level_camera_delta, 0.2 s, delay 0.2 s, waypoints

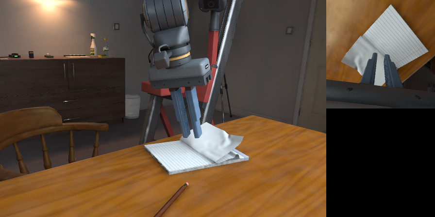R 74 204 604, 26 96 11, -86 17 48, 18. Camera 264, 1 24 97, 100 -3 0

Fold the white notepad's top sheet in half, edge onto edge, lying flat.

R511517505498557528497
